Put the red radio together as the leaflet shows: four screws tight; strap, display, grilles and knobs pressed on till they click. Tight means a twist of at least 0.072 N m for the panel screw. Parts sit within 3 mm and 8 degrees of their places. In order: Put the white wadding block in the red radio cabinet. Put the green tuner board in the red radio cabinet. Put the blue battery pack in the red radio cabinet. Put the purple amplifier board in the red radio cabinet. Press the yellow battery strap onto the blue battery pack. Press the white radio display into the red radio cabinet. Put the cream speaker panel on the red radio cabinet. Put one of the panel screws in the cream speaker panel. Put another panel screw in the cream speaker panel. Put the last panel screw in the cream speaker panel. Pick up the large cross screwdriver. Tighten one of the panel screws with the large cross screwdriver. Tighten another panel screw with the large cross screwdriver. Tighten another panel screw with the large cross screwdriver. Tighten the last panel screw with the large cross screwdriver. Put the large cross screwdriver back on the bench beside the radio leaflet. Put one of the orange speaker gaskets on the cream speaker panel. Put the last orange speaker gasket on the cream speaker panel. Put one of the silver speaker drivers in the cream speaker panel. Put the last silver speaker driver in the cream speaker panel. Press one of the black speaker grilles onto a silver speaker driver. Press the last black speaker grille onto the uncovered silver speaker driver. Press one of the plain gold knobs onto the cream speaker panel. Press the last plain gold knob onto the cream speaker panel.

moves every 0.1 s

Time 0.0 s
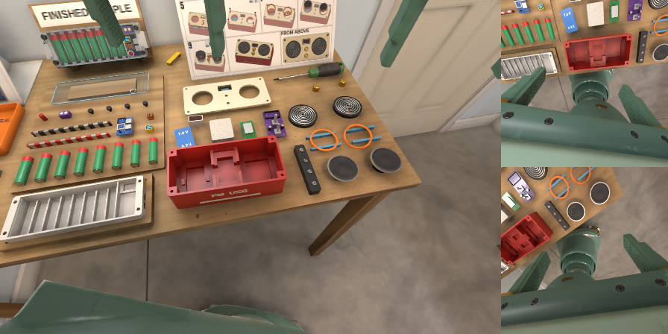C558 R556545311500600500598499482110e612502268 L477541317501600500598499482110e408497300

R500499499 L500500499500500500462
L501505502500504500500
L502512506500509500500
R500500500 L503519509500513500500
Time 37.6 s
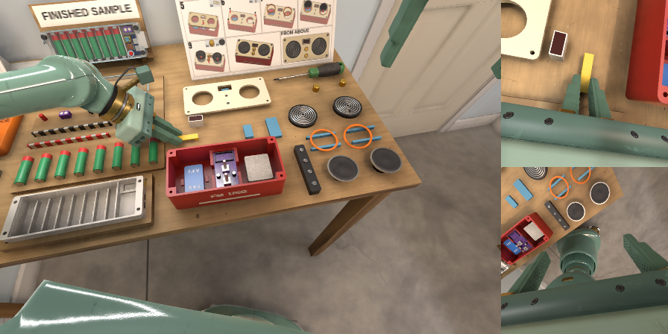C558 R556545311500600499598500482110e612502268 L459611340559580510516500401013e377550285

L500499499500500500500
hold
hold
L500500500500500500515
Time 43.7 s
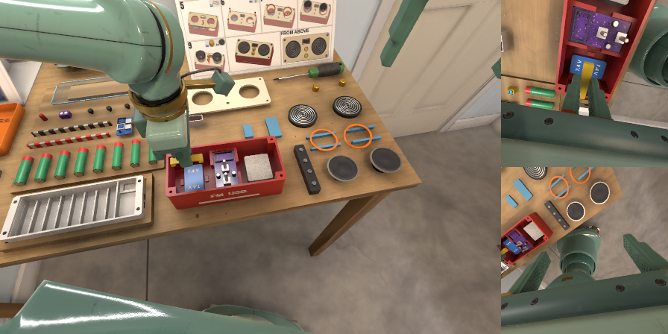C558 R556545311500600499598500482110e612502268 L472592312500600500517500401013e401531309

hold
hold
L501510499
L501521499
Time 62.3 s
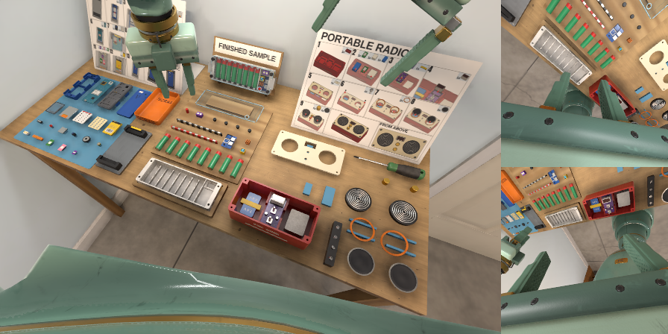C558 R535553329455589496575536445110e609509279 L463588352500600500599500517043e404523313

R461494500483525527500e508520502
R462488502479527528500e508522502
R465484505474529529500e508524502
R469480510469531531500e507522501
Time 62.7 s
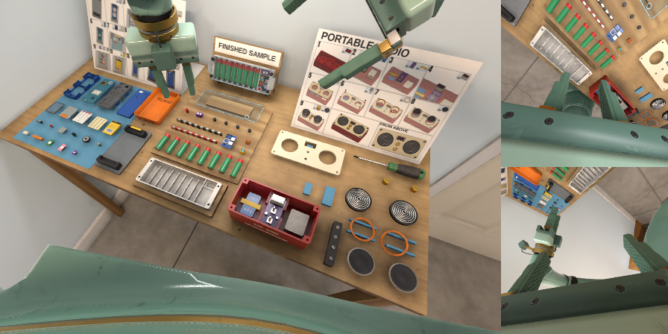C558 R518549330422563498530535411110e612517280 L463588352500600500599500517043e404523313

R475478516464532532500
R484478522459533533500
R493479529455533534500
R503485534452533534500
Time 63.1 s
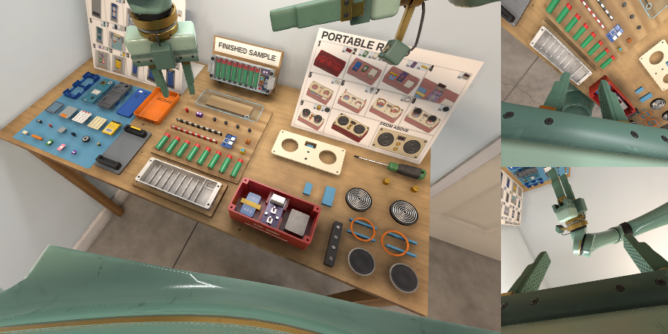C558 R511540340404523518477477406110e615527280 L463587352500600500599500517043e404522313

R512494538449533534500
R521505540447532535500
R530517540446532536500
R536531537445532536500
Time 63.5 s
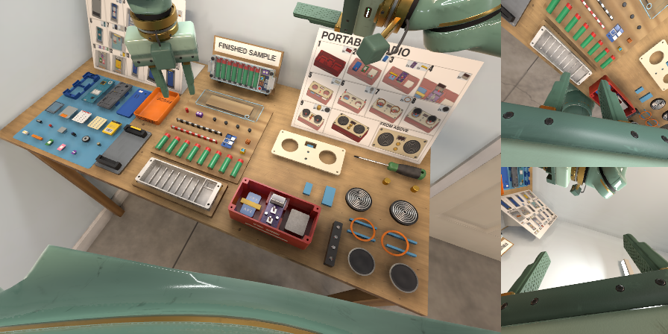C558 R519542357416503555476408469110e618537278 L463587352500600500599499517043e404522313

R540544531446533536500
R542555521447533534500e505526490
R543565510448534533500e506519489
R542569498451534530500e504519490
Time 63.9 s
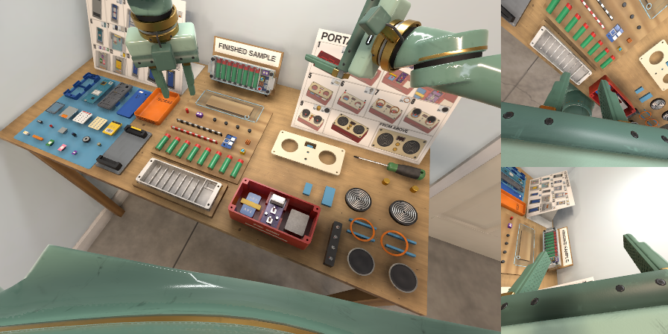C558 R537566367446523581532416545110e620548274 L463588352500600500599499517043e404523313

R539572487453534527500e505519489
R536570477455534525500e503517490
R533566469458534521500e503516490
R529560462462533517500e503514490
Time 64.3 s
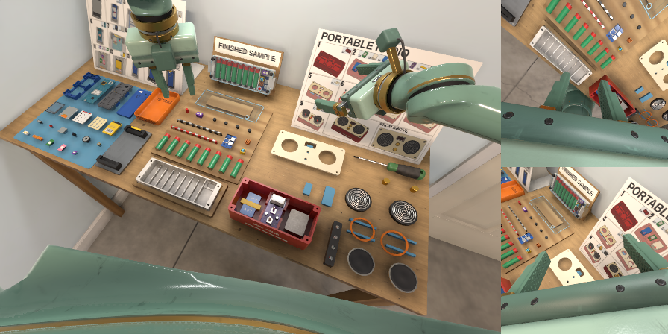C558 R553596357472561574582475552110e622556269 L463588352500600500599500517043e404523313

R525554457465532514500e503512490
R522547454467531511500e502511491
R519540452470529508500e502509492
R517533453473526505500e502509492
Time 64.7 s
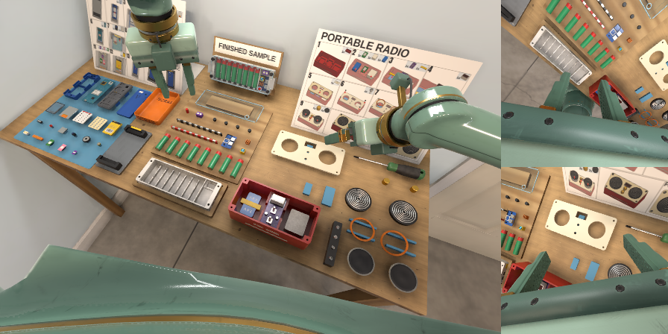C558 R563616338487587547599508512110e624561265 L463588352500600500599500517043e404523313

R515527455475523503500e501509492
R512521458478520501500e501507493
R510517462481518500500e501506494
R509513466484515499500e501506494
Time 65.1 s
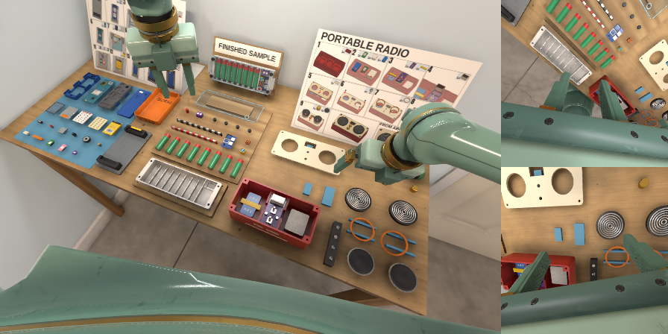C558 R568626319495598519597509477110e624565261 L463588352500600500599500517043e404523313

R508510471487512498500e501505495
R506507476489510498500e501503497
R505504481491508499500e500502498
R503502487494505499500e500502498
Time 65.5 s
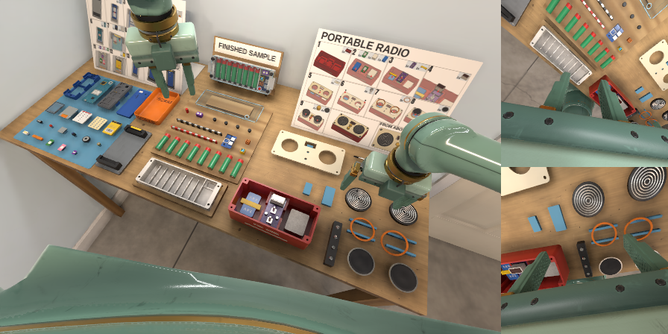C558 R571629308499600503592502461110e625566259 L463588352500600500599500517043e404523313

R502502492496503499500
R501501496
hold
hold
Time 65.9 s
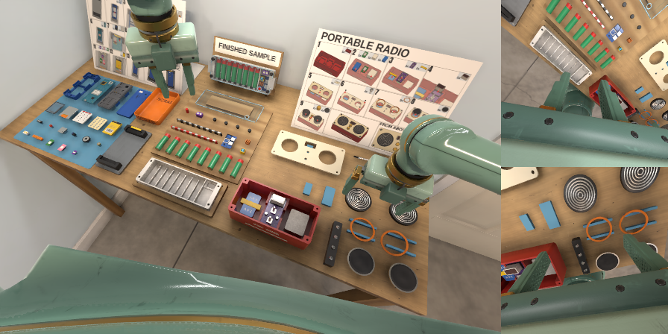C558 R572630306500600500591500458110e625566258 L463588352500600500599500517043e404523313

R493504513502500499475
R487509528503500499500
R482512540504499498500
R479514546505499498500
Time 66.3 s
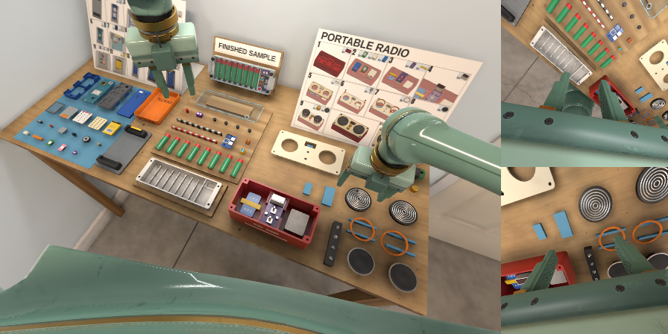C558 R567634317502600503591500459085e618570266 L463588352500600500599500517043e404523313

R478515548505500498500
R478515548506500498500
R478515548506499498500
R478515548506499498500
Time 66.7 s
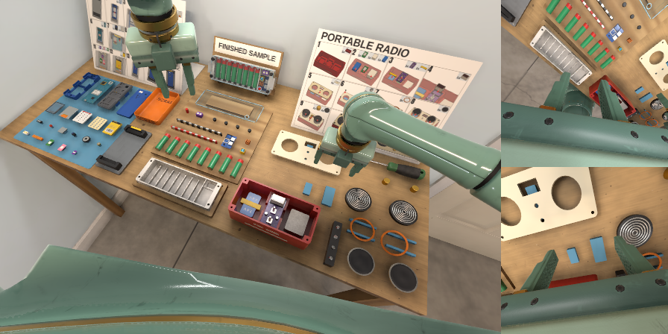C558 R558641338505599510592499460085e602575279 L463588352500600500599500517043e404523313

R479515548507499498500
R479515546507499498500
R484516536
R489517524504500499500
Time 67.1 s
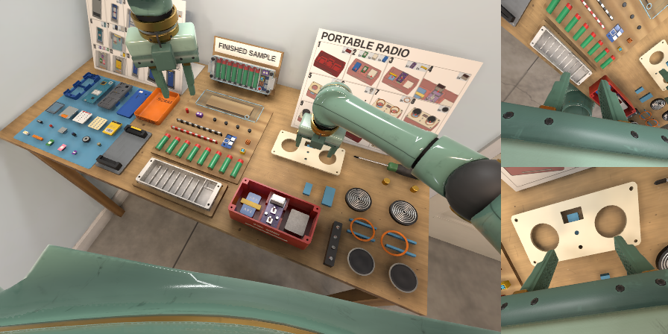C558 R549648357508598516592499461085e582577288 L463588352500600500599500517043e404523313

R495511511
R499503503
hold
hold
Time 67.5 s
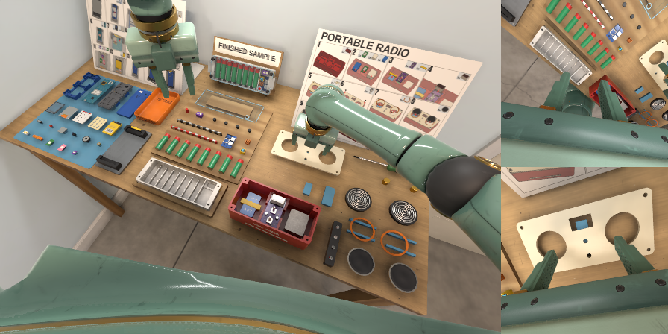C558 R548651360508598519592500461085e578578289 L463588352500600500599500517043e404523313

R501509501501498500500
R502518503501497500500
R502520503
R502517503
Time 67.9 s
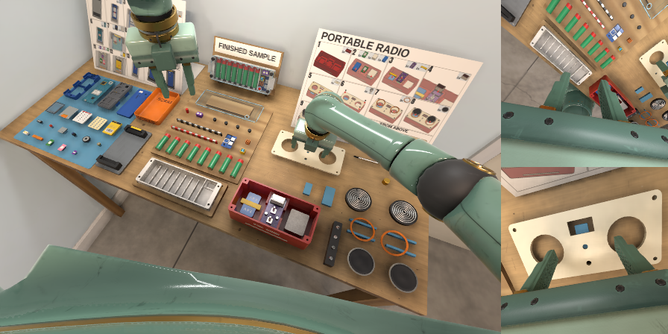C558 R549657361508598520593500463085e574579289 L463588352500600500599500517043e404523313

R501510502
R500503500
hold
hold
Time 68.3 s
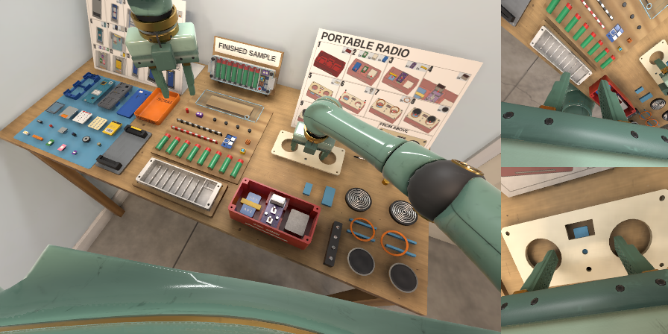C558 R549660362508598520593500463085e572580289 L463588352500600500599500517043e404523313

R501499500500500500460
R500499500500500500460
R500499500500500500460
R500500499500500500460
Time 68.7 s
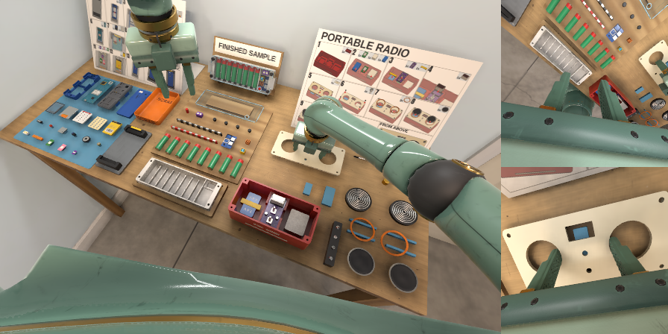C558 R549659362508598520593500463072e572580289 L463588352500600500599500517043e404523313

R500499499500500500490
R500496498500500500490
R499489498500500500490
R499473499
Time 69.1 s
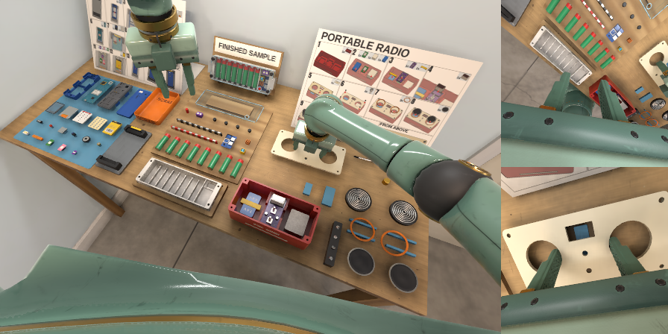C558 R549656361508598520593500463072e574579289 L463588352500600500599500517043e404523313

R500458499
R497452494e524484503
R493453487
R485468473499501499500
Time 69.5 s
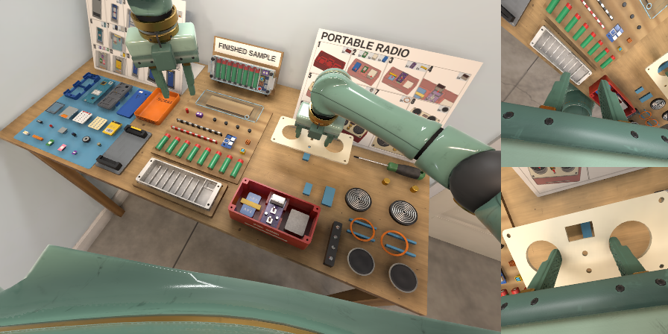C558 R546637357508598521593500463072e584574289 L463588352500600500599500517043e404523313

R477485461
R473496454499501499500
R472499452499502500500
R472500453499502500500
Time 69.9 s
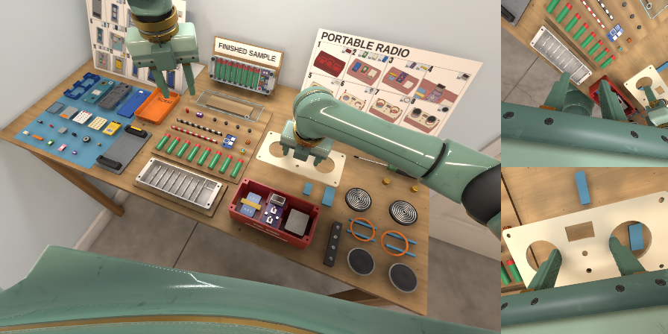C558 R535635338509597520592500461072e589576286 L463588352500600500599500517043e404523313

R472500453
R471500452499501499500
R472501455499502499500
R478504463
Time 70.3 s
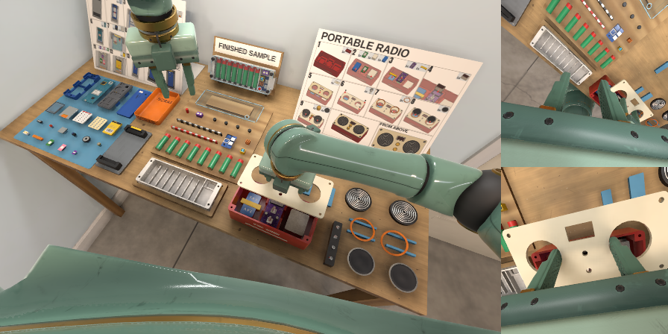C558 R523635319510597520591499459072e586580285 L463588352500600500599500517043e404523313

R484506473499501500500
R491504486
hold
R500500499
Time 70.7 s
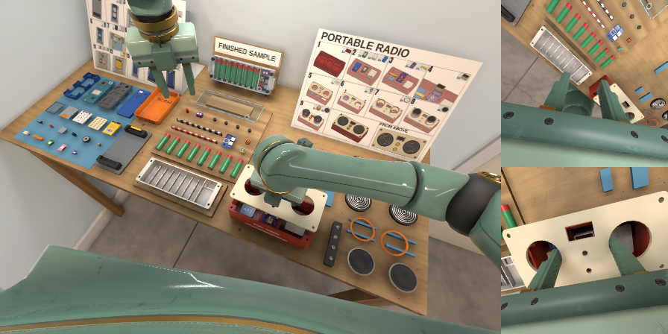C558 R520637314511598519591498458072e584582285 L463588352500600500599500517043e404523313

hold
R499500498
R497501493501499501500
R495503487501498502500
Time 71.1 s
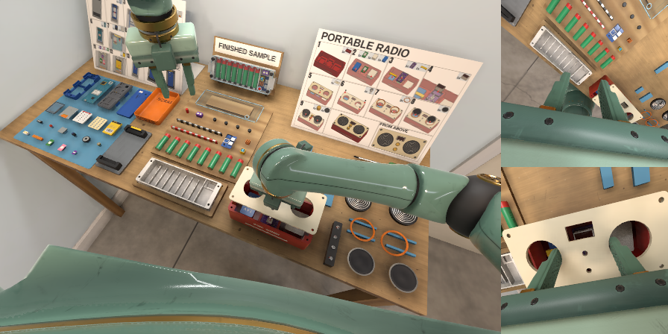C558 R519638311509598520591500459072e584582284 L463588352500600500599500517043e404523313

R496509489501499502500
R498514495
R499515499
R500513499
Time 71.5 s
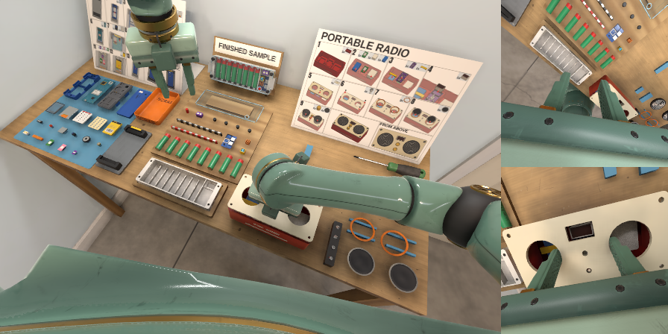C558 R518644309508598520591501460072e584586282 L463588352500600500599500517043e404523313

R500510499
R500509499
R500506500
hold
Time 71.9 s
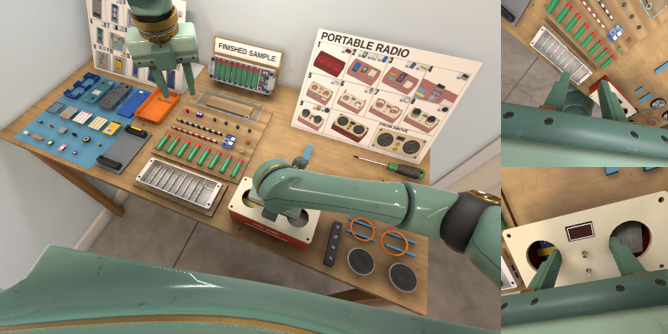C558 R518647310508598521591501460072e583587280 L463588352500600500599500517043e404523313

hold
R501501500500499500514
R501501500500499500507
R500501500500500500500
R500500499
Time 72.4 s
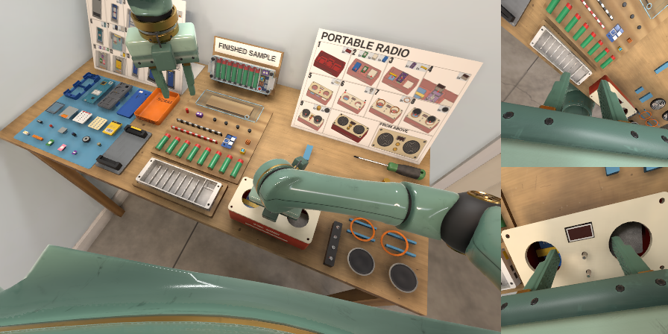C558 R518647309508598521592501460079e583587280 L463588352500600500599500517043e404523313

R500495499
R500487500
R500483500
R500483500
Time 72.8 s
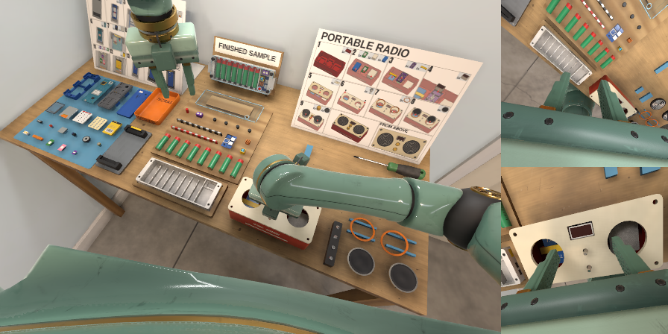C558 R518643309508598521592501460079e584586281 L463588352500600500599500517043e404523313

R500487499
hold
hold
hold
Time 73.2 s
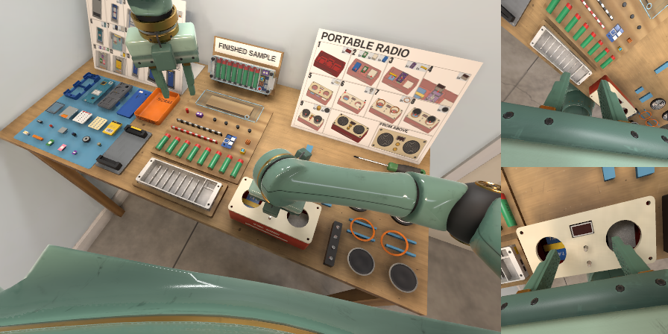C558 R518639309508598521592501460079e584584283 L463588352500600500599500517043e404523313

R503488497499500500460
R508477492499500500460
R520480483497500501460
R531490473494499502482
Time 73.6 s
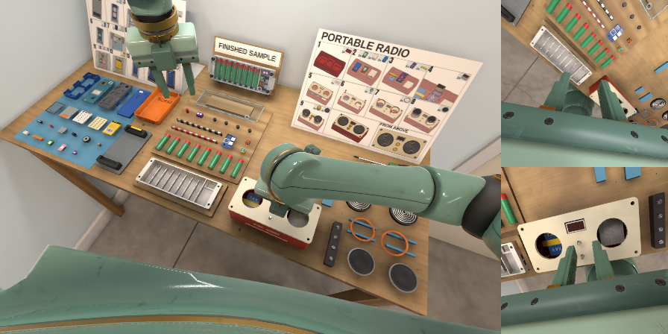C558 R522633305507598518592501460021e590581283 L463588352501600500599499517043e404523313

R537496469494499501500
R538499468493499501500
R538501468493500501500
R538502467493500501500
